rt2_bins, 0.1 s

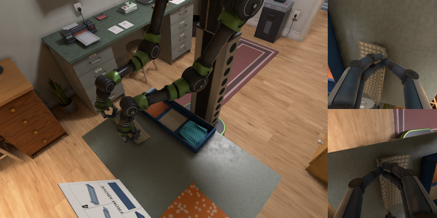R 633 -99 59, -19 0 -98, -98 2 19, 0, tips 0 -6 146, 12 7 147, -12 5 147. L 630 114 58, -19 -1 -98, 98 3 -19, 0, tips 0 8 144, 12 -6 145, -12 -4 147. Base. Camera 828 678 950, -38 -52 -77, -75 65 -7

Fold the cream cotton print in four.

0 132 128 124 126 131 128 255 128 128 128 128 128 128 128 128 128 132 127 124 128 130 128 255 128 128 128 128 128 128 128 128 128 128 128 128
